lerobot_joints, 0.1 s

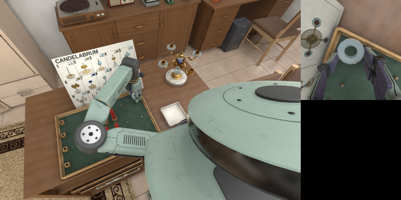R joints -78 107 83 119 72 88 19, 622 116 35, 0 0 -100, -87 -50 0, 54. Torso joints 615. Base. Camera 112 205 763, 52 -19 -83, -33 -94 2
{"j1.pos": -78.4, "j2.pos": 107.2, "j3.pos": 82.9, "j4.pos": 119.0, "j5.pos": 71.6, "j6.pos": 87.6, "j7.pos": 18.9, "grip.pos": 45, "t1.pos": 615.2, "forward.pos": 0.0, "left.pos": 0.0, "turn_left.pos": 0.0}

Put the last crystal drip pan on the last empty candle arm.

{"j1.pos": -78.6, "j2.pos": 108.8, "j3.pos": 80.1, "j4.pos": 117.5, "j5.pos": 68.8, "j6.pos": 89.7, "j7.pos": 19.6, "grip.pos": 40, "t1.pos": 615.2, "forward.pos": -0.1, "left.pos": 0.0, "turn_left.pos": 0.0}
